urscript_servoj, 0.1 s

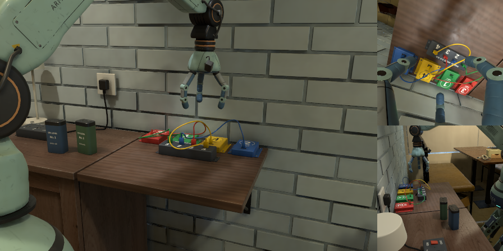R joints 25 31 74 6 66 -106, 519 -233 975, 1 3 -100, 19 98 3, 100, tips 0 -57 147, 51 29 147, -51 29 147. Torso joints 229. Base. Camera -418 -411 1159, 94 22 -26, 23 -97 1
servoj([0.4329, 0.5451, 1.2936, 0.1068, 1.1526, -1.8512])
rq_move(75)
set_thumb([0.000, -0.057, 0.147])
set_index([0.051, 0.029, 0.147])
set_middle([-0.051, 0.029, 0.147])
set_torso([0.229])
set_base([0.000, 0.000, 0.0000])

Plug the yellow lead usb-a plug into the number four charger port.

servoj([0.4149, 0.5362, 1.3076, 0.0951, 1.1449, -1.6895])
rq_move(103)
set_thumb([0.000, -0.054, 0.146])
set_index([0.041, 0.023, 0.147])
set_middle([-0.040, 0.023, 0.147])
